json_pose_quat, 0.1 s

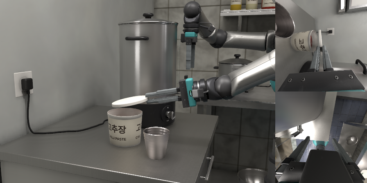R 400 28 225, 0 0 -100, 0 -100 0, 80. L 457 396 151, 98 11 -19, 19 2 98, 8. Camera 195 1197 319, 35 -92 -17, -94 -35 0
{"right": {"position": [0.400, 0.028, 0.225], "rotation": [0.000, 1.000, 0.000, 0.000], "gripper": 0.080}, "left": {"position": [0.457, 0.396, 0.151], "rotation": [0.424, 0.512, 0.576, 0.475], "gripper": 0.008}}

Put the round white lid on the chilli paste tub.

{"left": {"position": [0.482, 0.400, 0.148], "rotation": [0.414, 0.508, 0.588, 0.474], "gripper": 0.000}}
